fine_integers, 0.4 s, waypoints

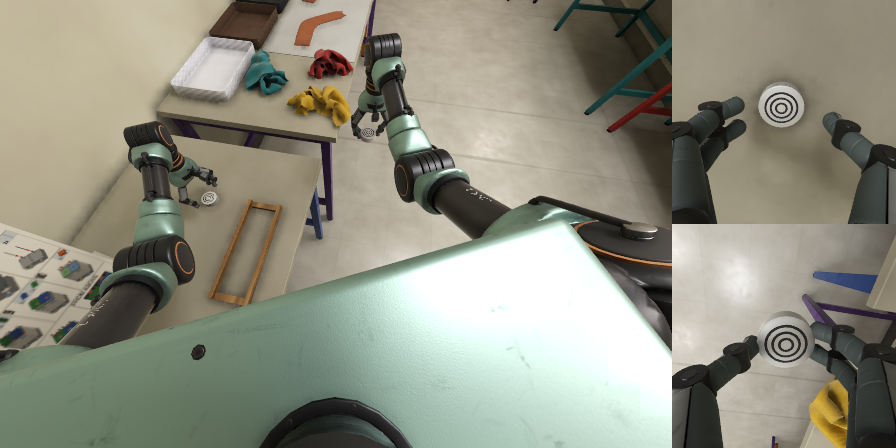R 644 -281 140, 0 0 -100, 26 97 0, 43, tips 0 -29 145, 12 31 146, -12 30 146. L 619 295 53, 0 0 -100, -82 57 0, 72, tips 0 45 146, 12 -44 146, -12 -44 146. Base. Camera 113 -16 686, 40 -11 -91, -27 -96 0
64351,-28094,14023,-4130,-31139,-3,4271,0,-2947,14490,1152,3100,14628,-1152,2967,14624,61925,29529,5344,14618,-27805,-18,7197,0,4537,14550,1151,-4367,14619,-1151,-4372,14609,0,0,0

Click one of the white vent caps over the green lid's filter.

64396,-28075,13967,-4127,-31110,43,2785,0,-943,13891,1151,1349,14229,-1152,1172,14126,61932,29408,3759,14612,-27794,75,7218,0,4597,14550,1152,-4338,14621,-1151,-4342,14612,-18,27,-10
